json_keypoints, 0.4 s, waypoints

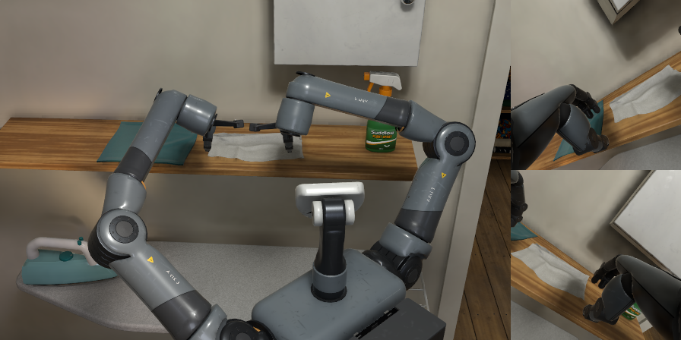R 442 -257 1417, 26 -25 -93, 64 -68 36, 44, tips 17 16 124, 26 77 125, 6 77 124, -15 77 121. L 586 -106 1416, 29 -19 -94, -79 51 -34, 44, tips 17 -16 123, 26 -77 124, 6 -77 124, -15 -77 121. Camera -562 665 2200, 65 -53 -54, -64 -77 -2
{"right": {"points": [411.0, -227.8, 1529.1, 421.5, -235.8, 1405.7, 462.6, -279.1, 1428.5], "thumb": [16.8, 16.5, 123.8], "index": [26.3, 76.8, 124.5], "middle": [5.6, 76.9, 124.1], "ring": [-15.3, 76.8, 120.5]}, "left": {"points": [551.2, -83.6, 1528.5, 560.2, -89.8, 1404.8, 611.0, -122.4, 1426.7], "thumb": [17.0, -16.4, 123.4], "index": [26.3, -77.3, 124.3], "middle": [5.6, -77.1, 124.5], "ring": [-15.3, -77.1, 120.8]}}

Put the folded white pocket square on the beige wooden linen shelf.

{"right": {"points": [409.3, -225.3, 1530.0, 419.8, -233.4, 1406.5, 460.9, -276.6, 1429.4], "thumb": [16.7, 16.2, 123.1], "index": [26.7, 77.5, 124.3], "ring": [-15.0, 76.9, 120.5]}, "left": {"points": [550.2, -81.8, 1528.8, 559.3, -88.0, 1405.1, 610.0, -120.5, 1427.0], "thumb": [16.9, -16.7, 123.4], "index": [26.8, -77.3, 124.3], "middle": [5.6, -77.8, 125.1], "ring": [-14.8, -77.2, 120.8]}}
